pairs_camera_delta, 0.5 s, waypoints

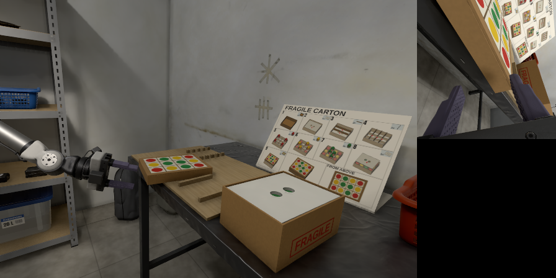R -244 122 669, 94 23 25, 31 -89 -33, 58. Base. Camera 302, 6 -97 -22

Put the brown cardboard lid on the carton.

position x=-36 y=-11 z=+23 rotation rx=-4.1 ry=-12.2 rz=-18.7 | base forward=+0 left=+0 turn_left=+0.0
